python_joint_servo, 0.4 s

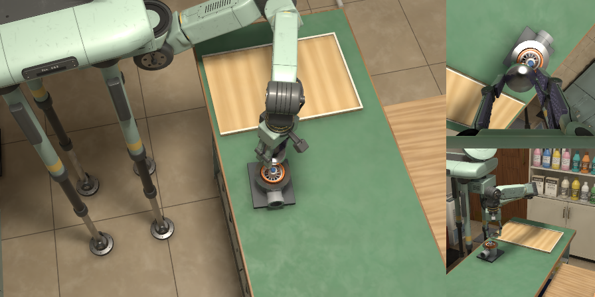R joints 8 115 74 99 62 101 -48, 431 -412 137, 0 1 -100, -91 -42 0, 58. Torso joints 581. Camera 119 -1011 1423, 13 44 -89, 95 -31 -1
arm.servo_j([0.142, 2.009, 1.293, 1.721, 1.082, 1.762, -0.834])
arm.gripper.move(0.058)
torso.move(0.581)

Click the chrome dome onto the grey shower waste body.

arm.servo_j([0.219, 2.001, 1.338, 1.677, 1.112, 1.731, -0.834])
arm.gripper.move(0.048)
